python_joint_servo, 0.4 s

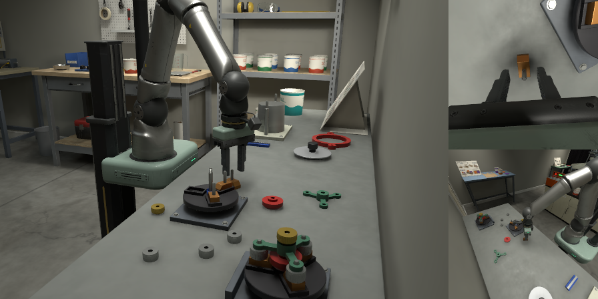R joints 21 15 -10 121 4 44 -1, 402 -202 903, 0 0 -100, -52 -85 0, 42. Torso joints 449. Base. Camera 697 -1136 1271, -31 90 -30, 94 33 0
arm.servo_j([0.359, 0.265, -0.171, 2.105, 0.065, 0.773, -0.023])
arm.gripper.move(0.042)
torso.move(0.449)
base.move(0.000, 0.000, 0.000)

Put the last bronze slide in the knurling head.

arm.servo_j([0.369, 0.322, -0.165, 2.130, 0.084, 0.690, -0.043])
